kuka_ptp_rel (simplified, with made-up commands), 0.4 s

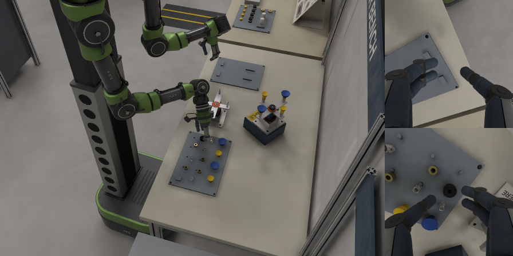R joints -49 1 84 -39 -93 -79, 379 13 60, 0 0 -100, -63 78 0, 41, tips 0 -30 145, 12 28 146, -12 28 146. L joints 46 -9 104 -40 -105 -81, 246 489 120, 0 0 -100, -89 46 0, 36, tips 0 27 145, 12 -26 147, -12 -26 146. Torso joints 841. Base. Camera 709 -1020 1374, -22 61 -76, 94 35 1

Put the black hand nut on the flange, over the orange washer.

R: PTP_REL {A1 0.05, A2 0.60, A3 -3.02, A4 0.05, A5 1.89, A6 1.49}
R: GRIP(40.9)
L: PTP_REL {A1 -0.03, A2 0.04, A3 -0.06, A4 -0.01, A5 -0.02, A6 0.03}
L: GRIP(35.7)
